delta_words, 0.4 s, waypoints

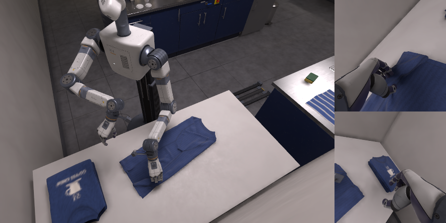R -327 926 470, -5 100 -7, -57 -9 -82, 29, tips 15 16 124, 15 77 126, 7 43 74, -10 41 66, -21 39 60. L -87 1138 334, 1 100 -5, -22 5 97, 27, tips 15 -26 124, 21 -68 125, 4 -67 125, -12 -67 122, -28 -90 109. Base. Camera 1183, 0 81 59, 100 0 0

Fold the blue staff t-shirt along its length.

R right 0 open 1t500500500i500500500m500500499r500500500l500500500 L down 13 close 6t500499500i500500500m499501500r500502500l500512500 B500500500
